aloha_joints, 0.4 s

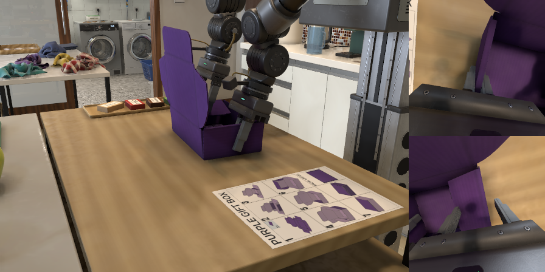R joints 94 4 -119 101 -64 -20 8, 520 -57 75, 32 -1 -95, -3 -100 0, 78. L joints 89 17 -125 105 -54 -29 -6, 523 149 26, 35 0 -94, -2 -100 -1, 9. Torso joints 835. Base. Camera 939 902 351, -38 -86 -33, -91 41 0
[1.561, 0.289, -2.182, 1.830, -0.943, -0.512, -0.111, 0.08, 1.633, 0.068, -2.072, 1.757, -1.110, -0.349, 0.132, 0.70, 0.835, 0.000, 0.000, 0.000]

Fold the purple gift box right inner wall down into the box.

[1.543, 0.289, -2.185, 1.803, -0.921, -0.504, -0.135, 0.00, 1.565, 0.069, -2.110, 1.715, -1.064, -0.423, 0.087, 0.15, 0.834, 0.000, 0.000, -0.001]
